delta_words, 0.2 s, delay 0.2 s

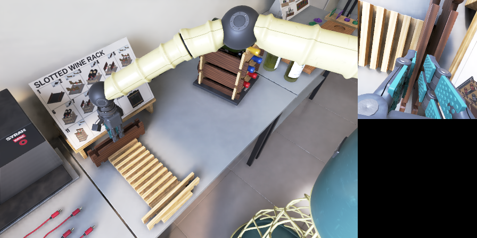R -257 786 563, 0 100 0, -70 0 72, 16. Base. Camera 1708, 0 77 63, 100 0 0

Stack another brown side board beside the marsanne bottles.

R right 1 down 1 away 2 B500500500
